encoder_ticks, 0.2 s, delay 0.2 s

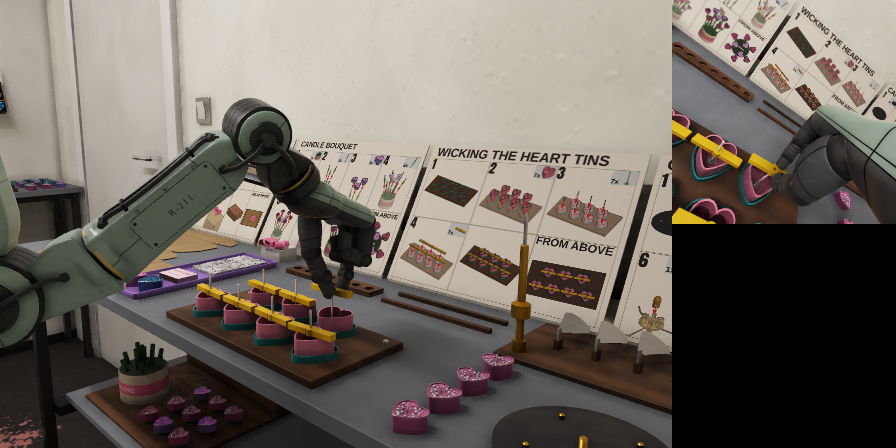R joints 28 4 124 15 -89 -18, 535 -158 89, 7 -1 -100, 99 -7 7, 0, tips 19 43 148, 21 69 150, 8 54 76, -13 52 67. Torso joints 669. Base. Camera -26 -736 329, 68 71 -19, 72 -70 0
2364,2089,3462,2218,1031,1838,0,19,43,148,21,69,150,8,54,76,-13,52,67,669,0,0,2048

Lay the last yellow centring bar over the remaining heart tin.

2364,2083,3451,2217,1049,1834,0,20,51,146,23,61,148,8,54,76,-13,52,67,669,0,0,2048
